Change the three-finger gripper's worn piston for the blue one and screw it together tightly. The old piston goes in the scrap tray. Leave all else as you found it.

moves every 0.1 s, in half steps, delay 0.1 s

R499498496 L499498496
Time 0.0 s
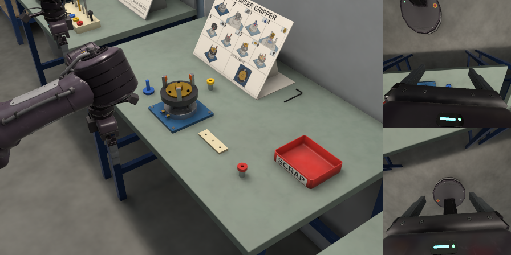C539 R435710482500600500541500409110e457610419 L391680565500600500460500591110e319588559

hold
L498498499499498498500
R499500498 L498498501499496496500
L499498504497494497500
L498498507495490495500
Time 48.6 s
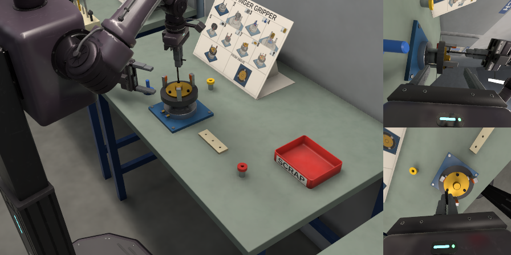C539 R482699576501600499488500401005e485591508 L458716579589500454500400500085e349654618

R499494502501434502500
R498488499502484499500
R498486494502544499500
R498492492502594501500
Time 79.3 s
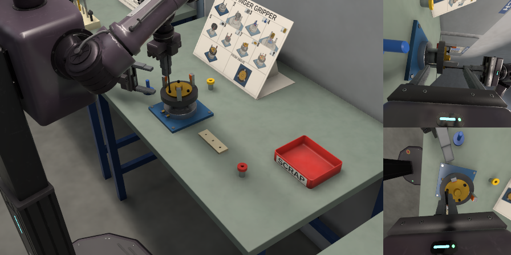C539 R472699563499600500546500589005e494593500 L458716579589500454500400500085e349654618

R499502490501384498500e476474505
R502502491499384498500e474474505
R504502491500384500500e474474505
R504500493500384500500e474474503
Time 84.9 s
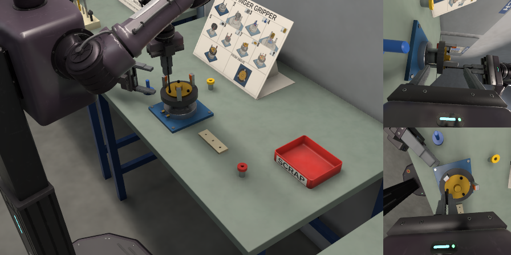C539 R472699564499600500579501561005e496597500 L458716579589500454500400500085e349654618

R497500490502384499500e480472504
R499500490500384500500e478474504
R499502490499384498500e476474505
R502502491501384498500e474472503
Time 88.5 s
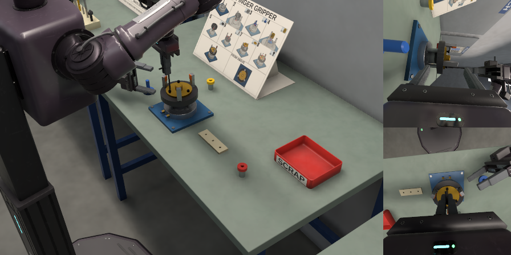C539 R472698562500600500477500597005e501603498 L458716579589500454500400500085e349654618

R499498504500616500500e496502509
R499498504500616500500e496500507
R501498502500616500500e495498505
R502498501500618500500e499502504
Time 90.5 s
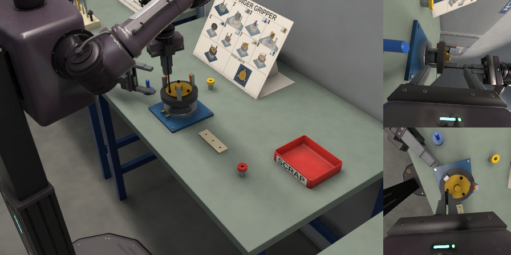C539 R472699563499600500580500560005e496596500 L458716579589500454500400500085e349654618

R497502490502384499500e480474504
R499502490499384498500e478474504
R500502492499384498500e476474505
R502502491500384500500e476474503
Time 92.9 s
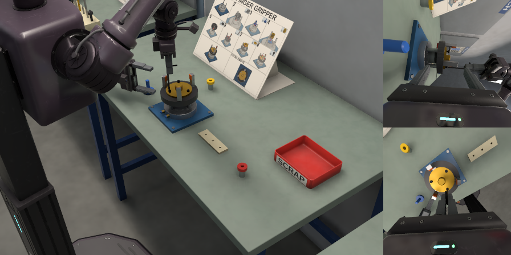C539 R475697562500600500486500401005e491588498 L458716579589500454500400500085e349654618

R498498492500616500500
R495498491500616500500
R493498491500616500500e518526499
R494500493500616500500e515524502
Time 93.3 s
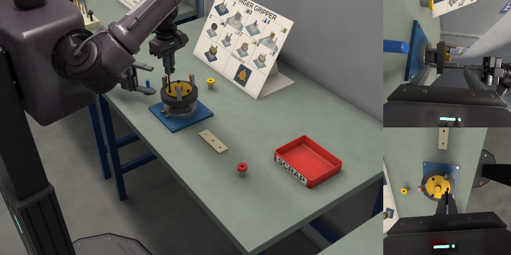C539 R474697561500600500415500448005e497594496 L458716579589500454500400500085e349654618

R493500496500616500500e514526504
R493500498500616500500
R494498500500618500500e509520504
R494498500500616500500
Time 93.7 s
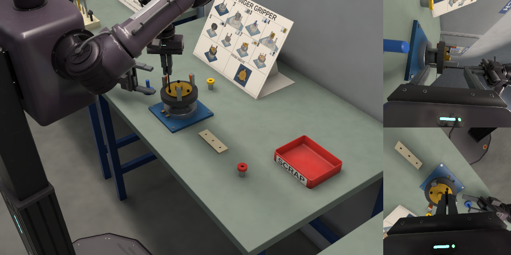C539 R473697561500600500406500533005e500599497 L458716579589500454500400500085e349654618

R494498500500616500500e508520506
R496500501500616500500
R497500503500616500500e500510508
R499500502500616500500e498504507
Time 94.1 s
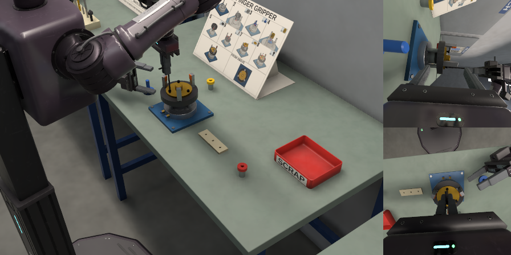C539 R472697562500600500466500594005e501603498 L458716579589500454500400500085e349654618

R499498504500616500500e496502507
R499498504500616500500e496500507
R502498501500616500500e496500507
R504498501500616500500e499502504
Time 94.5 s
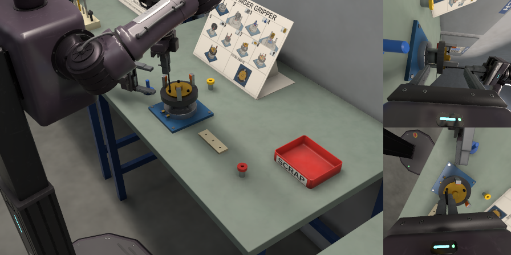C539 R472697563500600500560500580005e500603499 L458716579589500454500400500085e349654618

R504500501500616500500e501508504
R504498501500618500500e499500502
R506498498500618500500
R505498496500608500500e500498500
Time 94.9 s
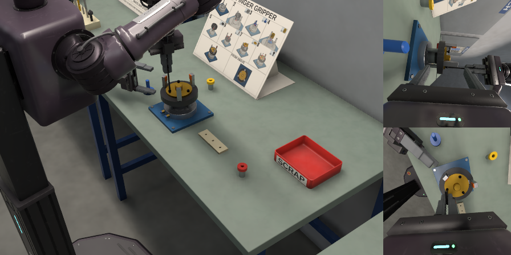C539 R473697564500600500599500514005e501604499 L458716579589500454500400500085e349654618

R503502495500566500500
R501504496500524500500e497496503
R499508496
R499508498
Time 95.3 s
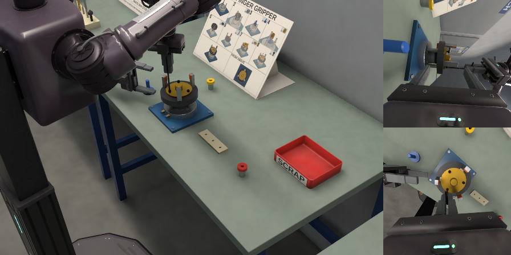C539 R473698564500600500596500473005e500603499 L458716579589500454500400500085e349654618

hold
hold
hold
hold
R499502496502458499500
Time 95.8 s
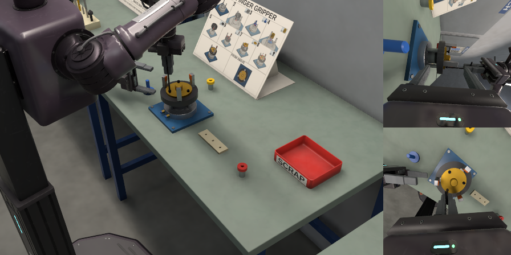C539 R473699564500600500596500473005e500603499 L458716579589500454500400500085e349654618

R495500495502416499500e488482503
R495502495500402500500
R495502495500400500500
R496502493500400500500e485476504
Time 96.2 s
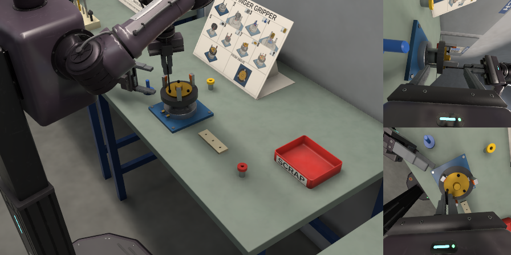C539 R472699564500600500592500540005e498599499 L458716579589500454500400500085e349654618

R496500493500408500500e482474503
R498494494500444500500
R499488496500488500500
R501488498500538500500
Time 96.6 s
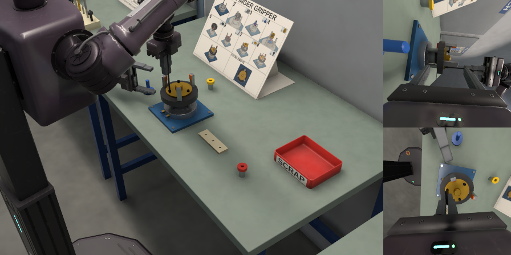C539 R472698563499600500567500574005e496595499 L458716579589500454500400500085e349654618

R504494499500578500500
R504498501500596500500e512522505
R506500500500598500500
R504500499500598500500
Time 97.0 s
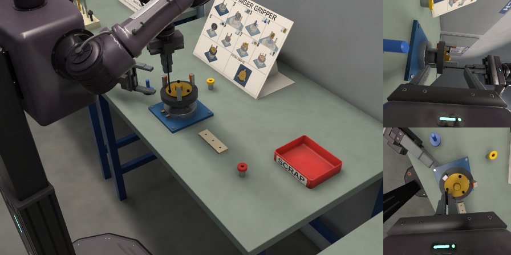C539 R473697564500600500598500517005e499600499 L458716579589500454500400500085e349654618

R503500497500592500500e511522501
R503500497500556500500
R501502496500520500500
R501506496
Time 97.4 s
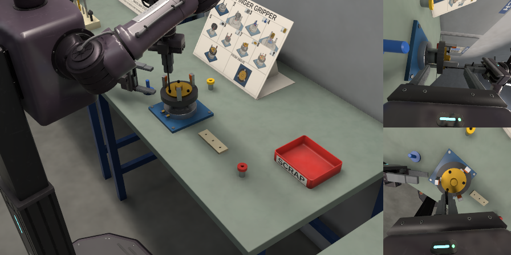C539 R474698564500600500596500473005e500603499 L458716579589500454500400500085e349654618

R499508496
R499506496
hold
hold
R497502497500450500500
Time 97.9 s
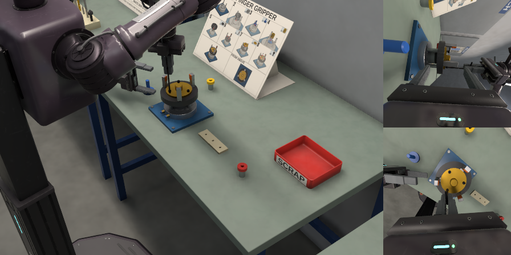C539 R474699564500600500596500473005e501603499 L458716579589500454500400500085e349654618

R495500497500400500500e485478506
R495500495500384500500
R494502493502384499500e481472505
R494502493502384499500e480472504
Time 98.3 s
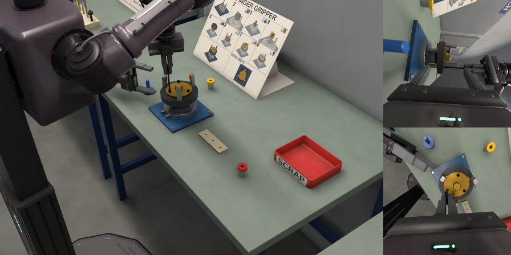C539 R472699564500600500591500541005e497598499 L458716579589500454500400500085e349654618

R495502491500384500500e480474504
R497502490500384500500e478474504
R499502490500384500500e478472502
R499502490501384498500e476472505
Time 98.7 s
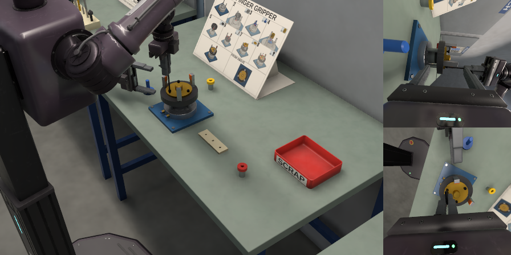C539 R472699563499600500526500597005e493591499 L458716579589500454500400500085e349654618

R501502489501384498500e476474505
R504502491500384500500e474474505
R504502493500384500500e472474504
R506502492501384498500e484486502
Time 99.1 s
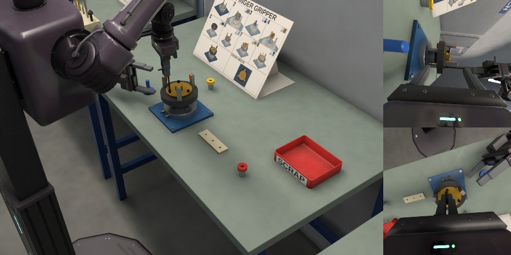C539 R472699561499600500433500575005e487585499 L458716579589500454500400500085e349654618

R507502494501384498500e492494502
R507502496502384499500e499500502
R508502498500384500500e504504501
R506502500502384499500e501504504
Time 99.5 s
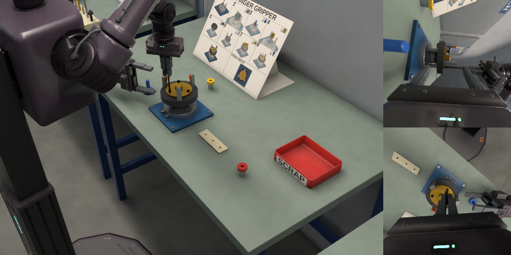C539 R473699560500600500400500507005e487584499 L458716579589500454500400500085e349654618

R506502500502384499500e507510502
R505502503502384499500e511514503
R505502503502384499500e509514504
R503502503502384499500e509512504
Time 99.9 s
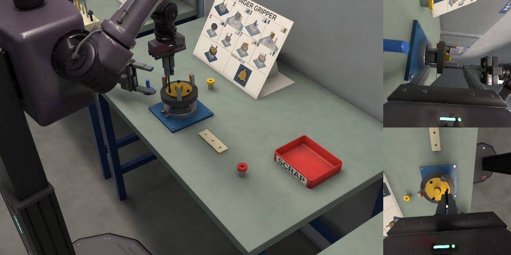C539 R474699561500600500431500427005e488585499 L458716579589500454500400500085e349654618

R501502504502384499500e502506508
R499502504500384500500e500506508
R499500504500392500500
R498492501500434500500
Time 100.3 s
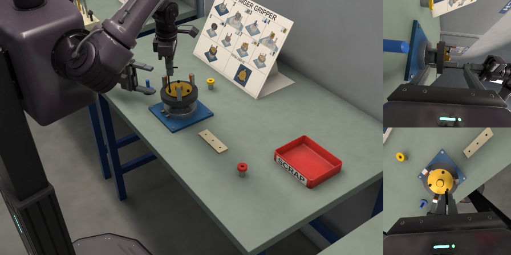C539 R475699562500600500512500401005e487585500 L458716579589500454500400500085e349654618

R498482499500476500500
R499474496
R501472496500508500500
R505480496500546500500
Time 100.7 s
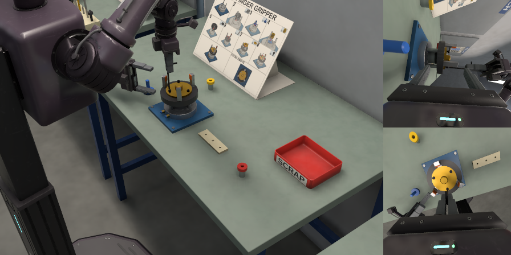C539 R475695563500600500531500405005e486583498 L458716579589500454500400500085e349654618

R510492499500586500500
R514498498501604502500
R514498498502606499500
R512496497500606500500
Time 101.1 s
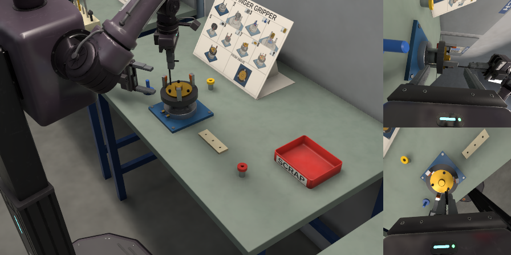C539 R477693563500600500468500405005e492587496 L458716579589500454500400500085e349654618

R512496497500606500500
R512496497500606500500
R512496497500606500500e516522499
R512498499500606500500e513520501
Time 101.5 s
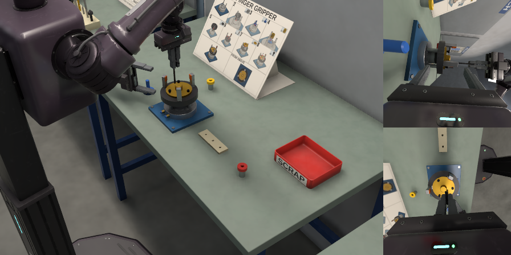C539 R480692563500600500409500458005e497593495 L458716579589500454500400500085e349654618

R512498497500606500500
R512496497500606500500
R512496497500606500500e509514502
R512498497500606500500e507512502
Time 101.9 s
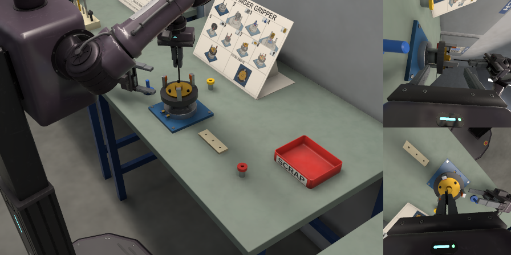C539 R482692563500600500407500537005e500597494 L458716579589500454500400500085e349654618

R512496497500606500500e511520501
R512496497500606500500e505512503
R514498498500606500500e501502502
R512496499500606500500e501504502
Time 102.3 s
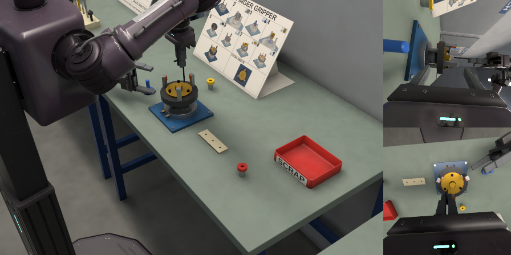C539 R485691563500600500462500593005e501599493 L458716579589500454500400500085e349654618

R510496497500608500500e499502502
R508498498500612500500e499504504
R504498501500614500500e496500509
R503498503500616500500e498504509
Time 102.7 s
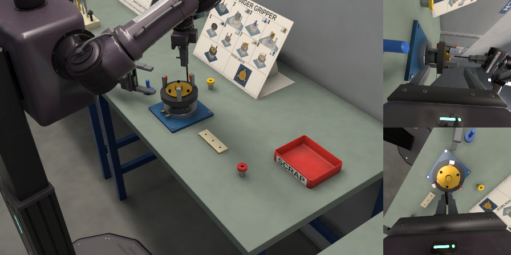C539 R487691563500600500544500590005e501599493 L458716579589500454500400500085e349654618

R505498503500616500500e498500507
R504500499500616500500e500504506
R504498499500606500500e497500505
R503500497501566502500
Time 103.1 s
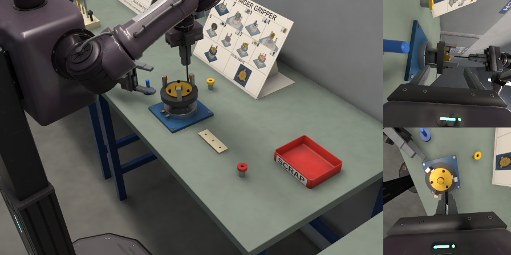C539 R488691565500600500597500525005e501599494 L458716579589500454500400500085e349654618

R501498498500524500500
hold
hold
R499518496500492500500
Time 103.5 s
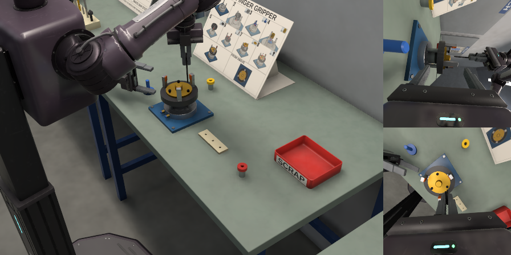C539 R489691565500600500600500505005e501600494 L458716579589500454500400500085e349654618

R499538496500486500500e501512510
R499536496
R499524498
R499518498
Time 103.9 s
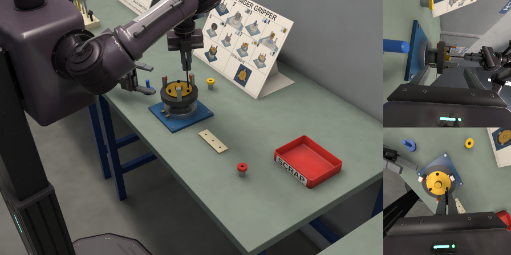C539 R488698565500600499599500511005e502602496 L458716579589500454500400500085e349654618

R499514496
R499508496
hold
hold
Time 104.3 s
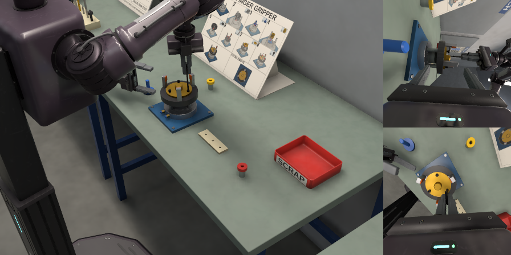C539 R488700565500600500599500511005e502603496 L458716579589500454500400500085e349654618

R496502495501452502500
R494500493501404502500e488478503
R494500493502386499500e483470505
R495500491502384499500e483472505
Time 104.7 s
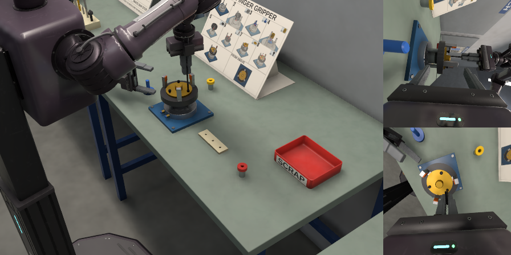C539 R488700564500600500584500554005e500599496 L458716579589500454500400500085e349654618

R495500491500386500500e481474505
R497500490499388498500e479474508
R499500490499388498500e488486503
R502500491500386500500e496494501
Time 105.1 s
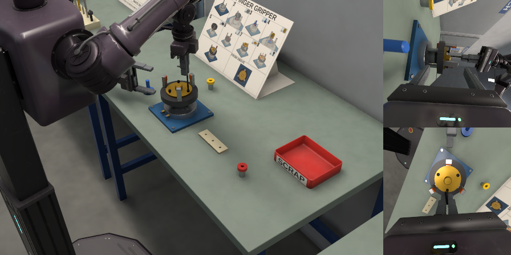C539 R487700563500600500513500599005e496594496 L458716579589500454500400500085e349654618

R504500491500386500500e501500498
R504500491502388499500e505506496
R504500493502388499500e501502498
R507500494500386500500e501502502
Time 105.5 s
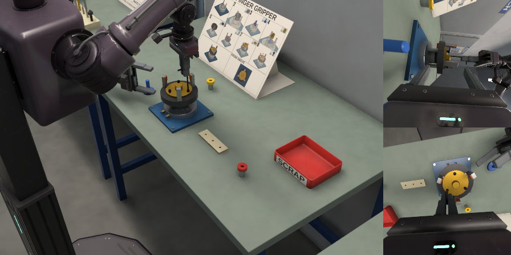C539 R487700562500600500433500574005e497593495 L458716579589500454500400500085e349654618

R507500496500386500500e504506501
R507500496502388499500e504504499
R506500498502388499500e504506501
R506500500502386499500e501504504
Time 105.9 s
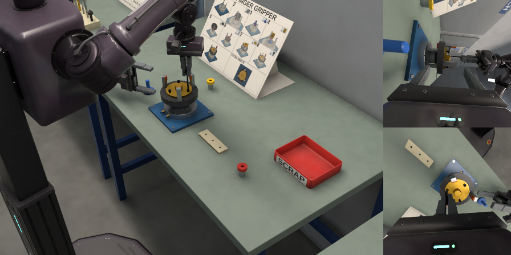C539 R489700561500600500400500498005e497594495 L458716579589500454500400500085e349654618

R506500500502386499500e499504504
R505500503502386499500e503508503
R503500503502386499500e500506506
R503500503500386500500e498504509
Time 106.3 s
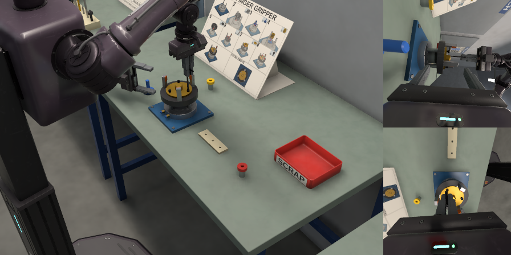C539 R490700562500600500437500422005e497594495 L458716579589500454500400500085e349654618

R501500504500386500500
R499500504501396502500
R499494502502436499500
R499488498502486499500
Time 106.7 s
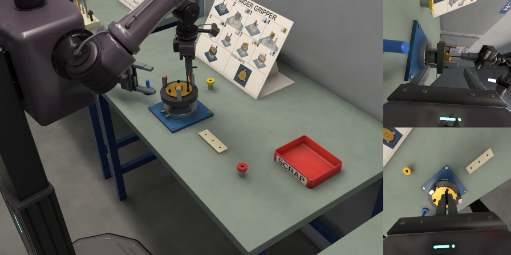C539 R491700563500600500511500401005e495591497 L458716579589500454500400500085e349654618

R498486494500544500500
R500492492501592502500
R499500490501614502500
R499500490500616500500
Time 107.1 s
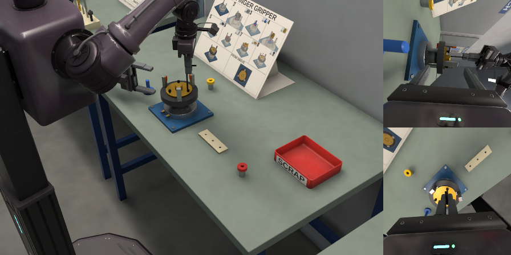C539 R490698563500600500468500405005e499595494 L458716579589500454500400500085e349654618

R496500493500616500500
R494498493500616500500
R492498494500616500500e511524501
R492498494500616500500e505514503
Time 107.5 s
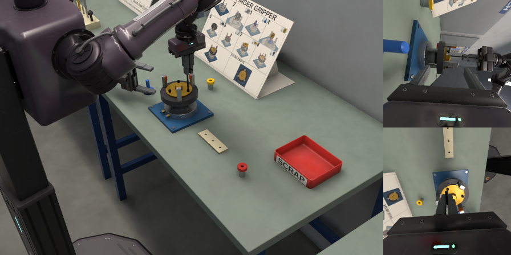C539 R489698562500600500407500465005e503601492 L458716579589500454500400500085e349654618

R493500496500616500500e505516505
R493500498500616500500
R496500499500616500500
R496498501500616500500e500508508
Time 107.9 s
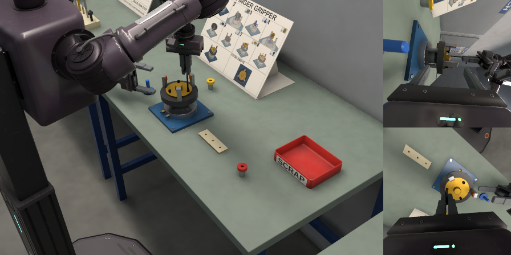C539 R488698562500600500413500550005e505605492 L458716579589500454500400500085e349654618

R494498502500616500500e495500512
R494498502500616500500e493496510
R496500501500616500500e496504509
R499498504500616500500e496500509
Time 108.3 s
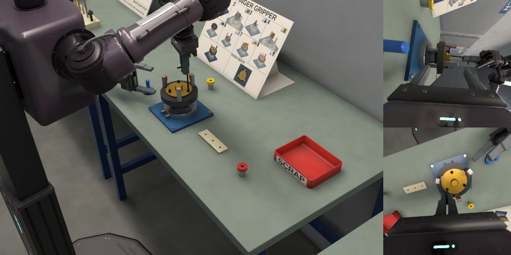C539 R487698563500600500484500599005e504605494 L458716579589500454500400500085e349654618

R501500504501616502500e497504511
R503500503501618502500e496502509
R504498501500618500500e498504507
R504498501500616500500e496498507
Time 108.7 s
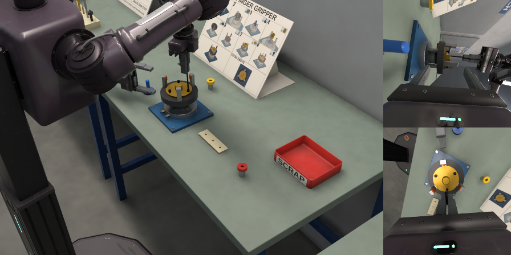C539 R488698564500600500566500575005e503605495 L458716579589500454500400500085e349654618

R504498499500616500500
R506498498500616500500e497500505
R507500496501616502500
R505498496500608500500e504514501
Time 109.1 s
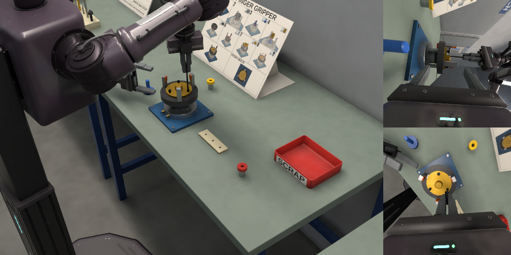C539 R489698565500600500600500496005e504606495 L458716579589500454500400500085e349654618

R505502495500568500500
R501502498
R499506498
R499508496500500500500
